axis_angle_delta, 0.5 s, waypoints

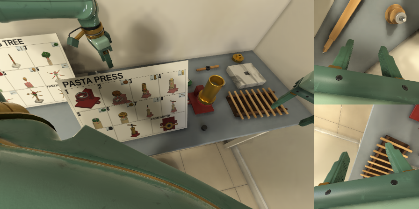R 444 -260 222, 0 0 -100, 37 93 0, 69. L 436 413 178, 0 -1 -100, 43 90 -1, 48. Base. Camera 130 28 548, 46 21 -86, 42 -91 0

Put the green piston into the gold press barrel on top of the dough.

right position: 0.0 0.0 0.0; rotation: -0.52 0.85 -0.11 0.1
left position: -1.5 9.4 -5.3; rotation: 0.02 0.00 1.00 15.1
base: 0.0 0.0 0.0
